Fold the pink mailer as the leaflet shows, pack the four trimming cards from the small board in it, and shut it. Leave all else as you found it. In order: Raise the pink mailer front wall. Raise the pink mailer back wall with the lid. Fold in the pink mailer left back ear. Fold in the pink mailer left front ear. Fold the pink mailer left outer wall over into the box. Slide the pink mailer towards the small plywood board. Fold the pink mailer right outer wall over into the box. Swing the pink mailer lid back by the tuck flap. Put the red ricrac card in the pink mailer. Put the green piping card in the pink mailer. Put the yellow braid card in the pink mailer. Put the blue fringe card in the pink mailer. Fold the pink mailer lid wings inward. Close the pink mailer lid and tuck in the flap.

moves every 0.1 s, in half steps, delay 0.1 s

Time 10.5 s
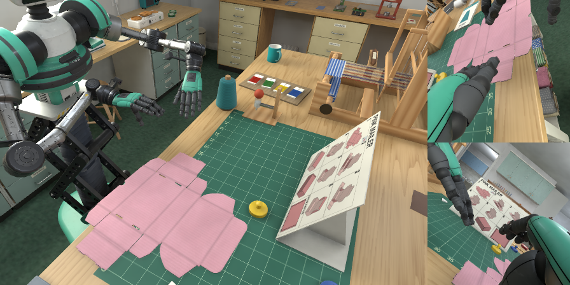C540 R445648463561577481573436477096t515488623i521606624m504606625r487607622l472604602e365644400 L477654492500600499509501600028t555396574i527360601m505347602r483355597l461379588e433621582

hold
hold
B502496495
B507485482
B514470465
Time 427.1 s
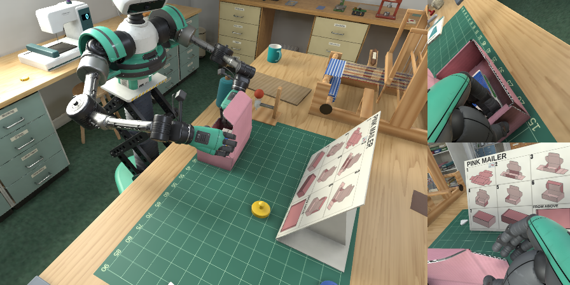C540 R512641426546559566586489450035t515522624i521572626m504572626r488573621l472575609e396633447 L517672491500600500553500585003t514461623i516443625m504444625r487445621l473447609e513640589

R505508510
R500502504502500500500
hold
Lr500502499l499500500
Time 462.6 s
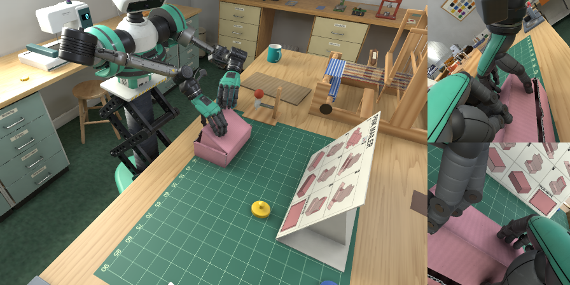C540 R502659463507600496584492447069t517513625i521597626m504598625r488595621l473593608e402580452 L511649486489592463523538590000t515449621i524454624m504450625r488449621l472447609e512646600

hold
hold
R500504500500500500500
R500504500498500498500
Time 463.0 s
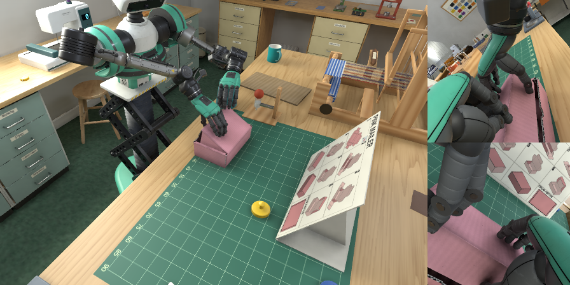C540 R502659463507600496584491447069t517513625i521597626m504598625r488595621l473593608e402580452 L511649486489592463523538590000t515449621i524454624m504450625r488449621l472447609e512646600

R500506500
R500508502498500496500
R498508502498500496500
R498508502498500496500
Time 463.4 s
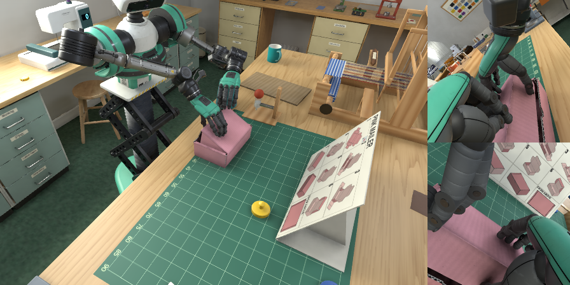C540 R502659463510599494584488447069t516513625i521597626m504598625r488595621l473593608e402581452 L511649486489592463523538590000t515449621i524454624m504450625r488449621l472447609e512646600

R498508500498500496500
R498508500498500496500
R498508500498500496500
R498510502498500496500
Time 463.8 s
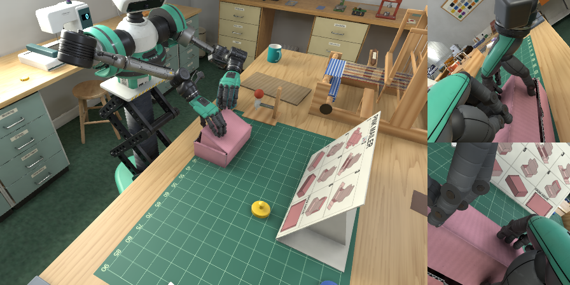C540 R501660463513599492584485447069t517514625i521597626m504598625r488595621l473593608e402582451 L511649486489592463523538590000t515449621i524454624m504450625r488449621l472447609e512646600

R498510502498500496500
R498508500498500496500
R500506500
R500506500500500498500
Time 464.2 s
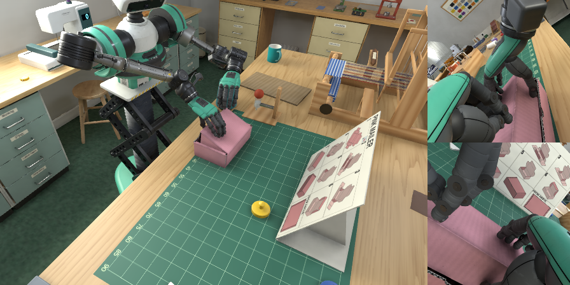C540 R501661463516598490583481447069t517514625i521597626m504598625r488595621l473593608e401583451 L511649486489592463523538590000t515449621i524454624m504450625r488449621l472447609e512646600

R500506500
hold
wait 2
L504502498
L506504495
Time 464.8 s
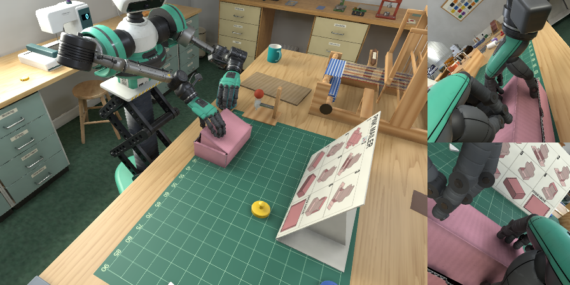C540 R501662463517598490583480447069t517514625i521597626m504598625r488595621l473593608e401583450 L511649486489592463523538590000t515449621i524454624m504450625r488449621l472447609e512646600

L510506495
L514506495
L515508493
L513510493
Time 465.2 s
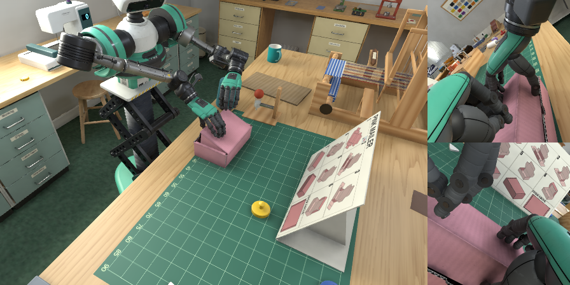C540 R501662463517598490583480447069t517514625i521597626m504598625r488595621l473593608e401583450 L513650485489592463522538590000t515449621i524454624m504450625r488449621l472447609e512646599

L512514495
L510514495
L508516495
L506516495
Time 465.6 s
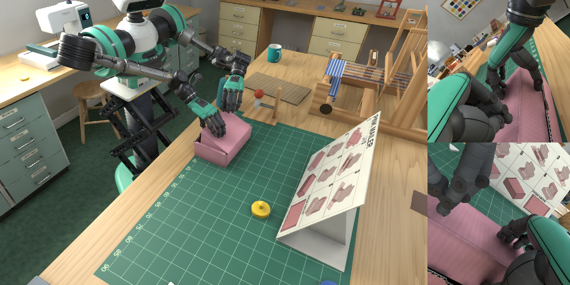C540 R501662463517598490583480447069t517514625i521597626m504598625r488595621l473593608e401583450 L515652484489592463523538590000t515449621i524454624m504450625r488449621l472447609e511647598

L504514498
L502510500
L502506500
hold
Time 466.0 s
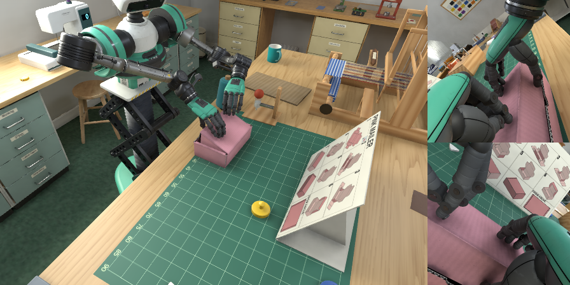C540 R501662463517598490583480447069t517514625i521597626m504598625r488595621l473593608e401583450 L516654484489592463523538590000t515449621i524454624m504450625r488449621l472447609e511648598

hold
hold
R500488500t500503500i500497501 L500502500
R498472498t500501500i501500500
R496450496t500499500i500502500m500501500r500501500l500501500 L498504500
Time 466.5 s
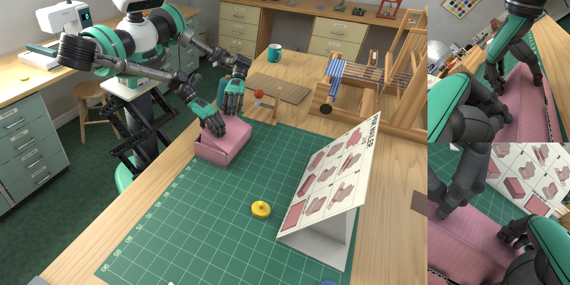C540 R501661463516598490583481447068t517514625i521596626m504598625r488595621l473593608e401583450 L516655484489592463522538590000t515449621i524454624m504450625r488449621l472447609e511648598

R489438493t500496500i500504499m500503500r500502500l500502499 L498506500
R481434486t499483500i499508498m500508500r500507500l500506497 L496508500
R472440478500500504500t499477498i500507498r500508500l499510495 L496510500
R465450469503498506500t499480498r500507500l499510495e442506497 L496512502
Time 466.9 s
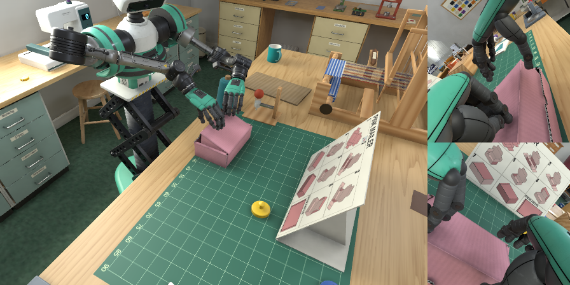C540 R499650462517598490583481447077t517509626i521600626m504602626r488598621l473593608e394579451 L516655484489592463522538590000t515449620i524454624m504450625r488449621l472447609e511648599

R460456461505496508500t499488498r500506500l499508496 L496512502
R458464454505498508500i500501500 L496514502
R459466452505498508500i500501500l499504498 L496510500
R459476450503498508500 L494512503
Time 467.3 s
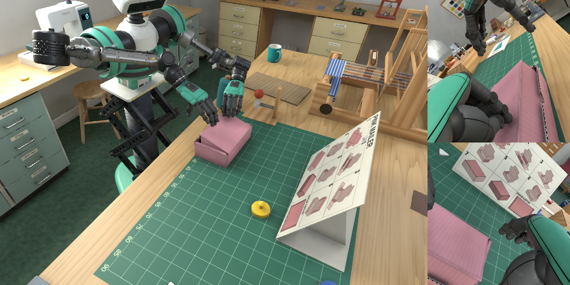C540 R491641455513599493584485448096t515489623i521605624m504606625r488607621l472603603e382582451 L516657484489592463522538590000t515449620i524454624m504450625r488449621l472447609e511650599

R461480445503500508500 L496512502
R461482443503500508500 L496512502
R461484443505500508500 L496512500
R461486443503500506500 L496512500
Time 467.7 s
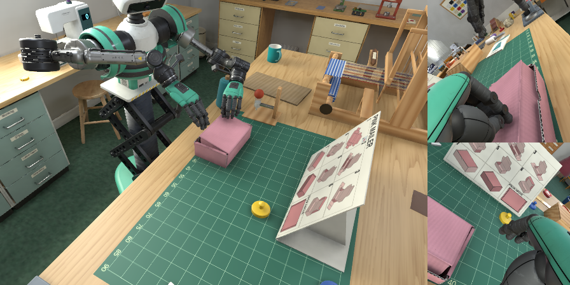C540 R483637444508600495585491449096t515488623i521606624m504606625r488607621l472605602e373587450 L515659484489592463522538590000t515449620i524454624m504450625r488449621l472447609e510651600

R462486441503500506500 L496512502
R462488441503500506500 L496510502
R464490441503500506500 L496508502
R464494441 L496508500
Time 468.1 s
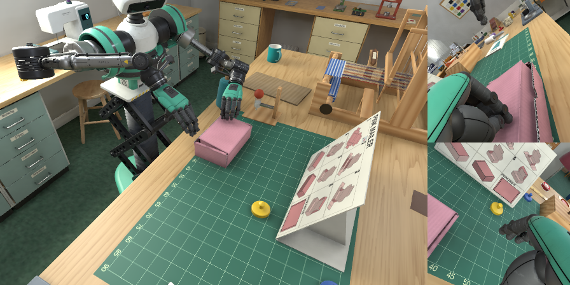C540 R475634433504600498586495449096t515488623i521606624m504606625r488607621l472605602e366592450 L515661485489592463522538590000t515449620i524454624m504450625r488449621l472447609e510652601

R466494441500502504500 L498508500
R473496450502502504500 L498506500
R480500462
R490502479
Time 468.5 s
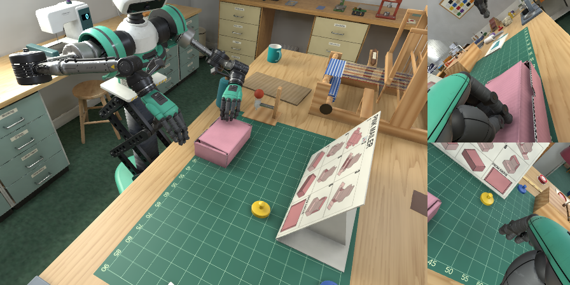C540 R468633421501600499585498448096t515488623i521606624m504606625r488607621l472605602e363596450 L514662485489592463522538590000t515449620i524454624m504450625r488449621l472447609e509652601

hold
R500498500
hold
hold
L498502500
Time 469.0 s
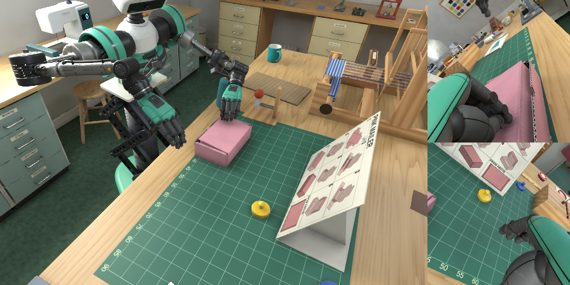C540 R466633419501600500585499448096t515488623i521606624m504606625r488607621l472605602e363597450 L514662485489592463522538590000t515449620i524454624m504450625r488449621l472447609e509652601

L498506500
L498508500
L498508500
L498506500
L498508502
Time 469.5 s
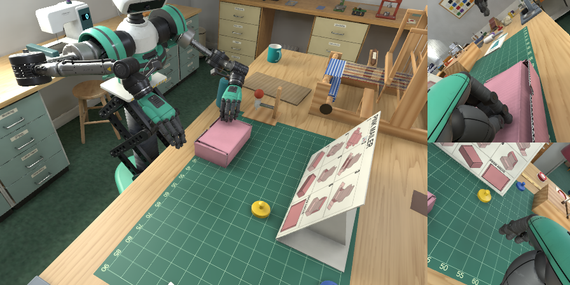C540 R466633419501600500585499448096t515488623i521606624m504606625r488607621l472605602e363597450 L514663485489592463522538590000t515449620i524454624m504450625r488449621l472447609e509653601

L500508502
L500508502
L500508500
L500508500
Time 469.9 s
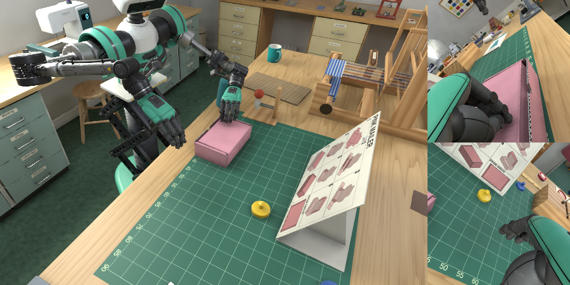C540 R466633419501600500585499448096t515488623i521606624m504606625r488607621l472605602e363597450 L514665485489592463523538590000t515449620i524454624m504449625r488449621l472447609e509653602

L500508500
hold
L500506500
L500506500
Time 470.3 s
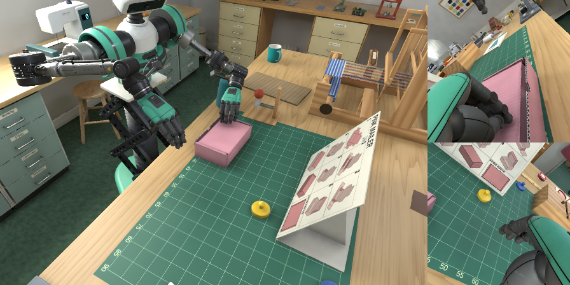C540 R466633419501600500585499448096t515488623i521606624m504606625r488607621l472605602e363597450 L514665485489592463523538590000t515449620i524454624m504450625r488449621l472447609e508653602

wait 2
L500498500
L500490500
L500476500
L500462500
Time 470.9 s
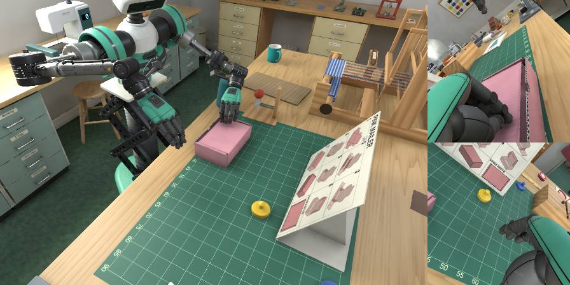C540 R466633419501600500585499448096t515488623i521606624m504606625r488607621l472605602e363597450 L514665485489592464523538590000t515449620i524454624m504450625r488449621l472447609e508653602

L500458502
L501458506
L503460510e512480505
L503462512
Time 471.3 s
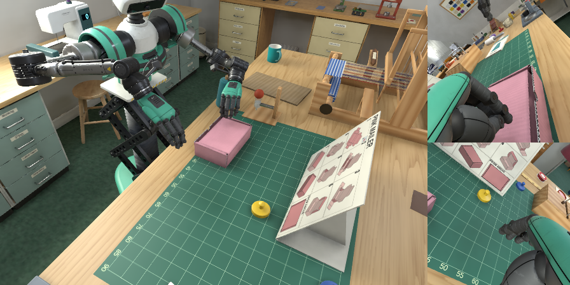C540 R466633419501600500585499448096t515488623i521606624m504606625r488607621l472605602e363597450 L514658485489592463523538590000t515449620i524454624m504450625r488449621l472447609e510651601

L501470510
L499478508
L500486504
hold
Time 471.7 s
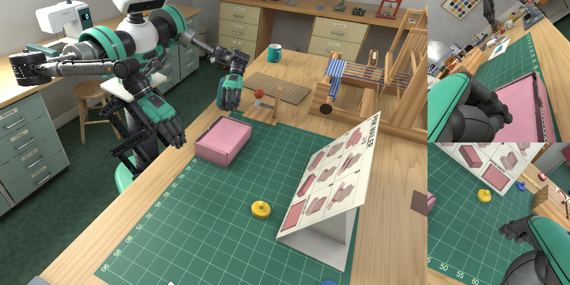C540 R466633419501600500585499448096t515488623i521606624m504606625r488607621l472605602e363597450 L514651487489592463523538590000t515449620i524454624m504450625r488449621l472447609e512648602

hold
hold
L501490506t502491495i496504498m500502498r499496502l499496501
L501478512t500518505i498485504m499479504r498480505l496481503
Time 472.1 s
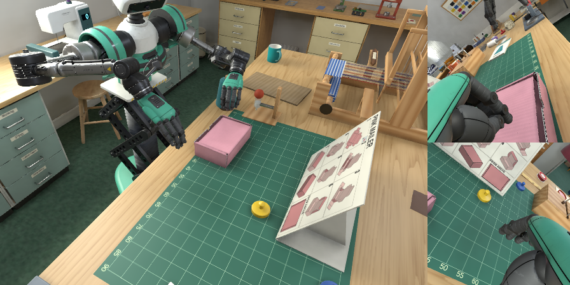C540 R466633419501600500585499448096t515488623i521606624m504606625r488607621l472605602e363597450 L514651488489592463523538590000t515449620i524454624m504449625r488449621l472447609e512647602

L504464520t499550506i499454504m499455503r499457503l498459498
L506456526t501562503i501446500m499452501r500456499l501458493
L507452531t502547498i498459497m501469498r502470497l502475493
L507452535i498480496m501483497r501484496l503490495
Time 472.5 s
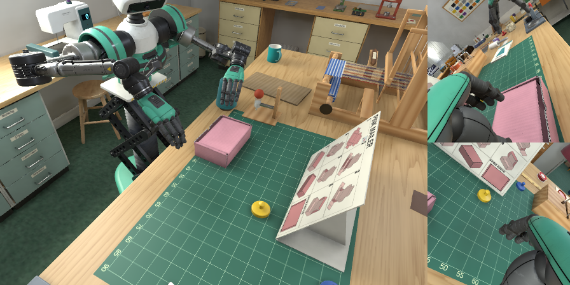C540 R466633419501600500585499448096t515488623i521606624m504606625r488607621l472605602e363597450 L515643492489592463522538590079t514499626i523406627m503405628r487405625l470404607e513645604

L508458541m501492498r501492498l501493496
L510460543
L508462545
L508464545
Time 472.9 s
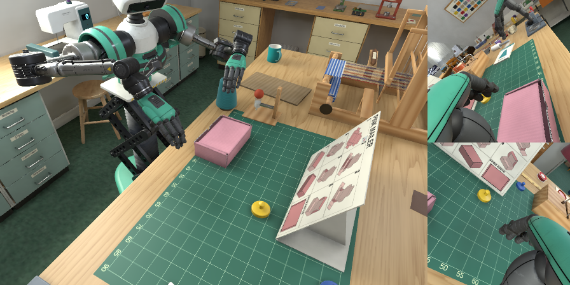C540 R466633419501600500585499448096t515488623i521606624m504606625r488607621l472605602e363597450 L517635500489592463522538590096t515512623i521395625m504394625r488393622l472398604e515642608

L508468547
L511472549
L508480541
L505486532
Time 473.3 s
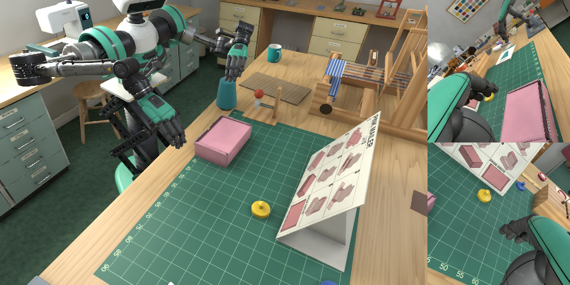C540 R466633419501600500585499448096t515488623i521606624m504606625r488607621l472605602e363597450 L519629509489592463522538590096t515512623i521395625m504393625r488393622l472398603e516640615

L503492516
L501496506
L500500500
hold
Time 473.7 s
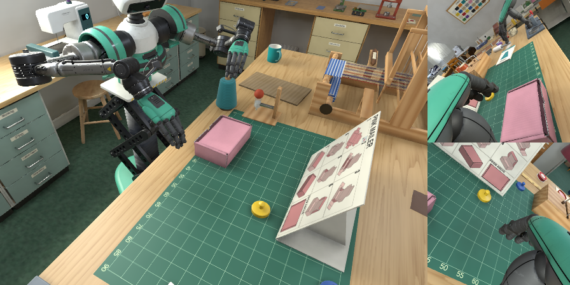C540 R466633419501600500585499448096t515488623i521606624m504606625r488607621l472605602e363597450 L520627512489592463523538590096t515512623i521395625m504393625r488393622l472398603e516640617

hold
hold
hold
hold
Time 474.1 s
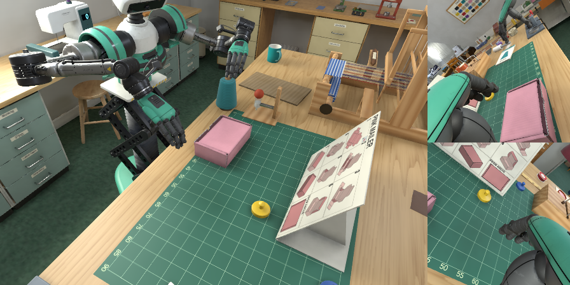C540 R466633419501600500585499448096t515488623i521606624m504606625r488607621l472605602e363597450 L520628512489592463523538590096t515512623i521395625m504393625r488393622l472398603e516640617

hold
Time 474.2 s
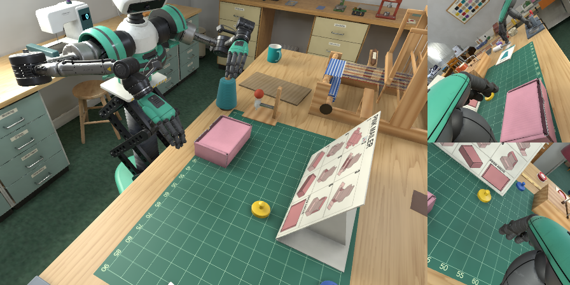C540 R466633419501600500585499448096t515488623i521606624m504606625r488607621l472605602e363597450 L520628512489592463523538590096t515512623i521395625m504393625r488393622l472398603e516640617

hold
hold
hold
hold
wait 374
done
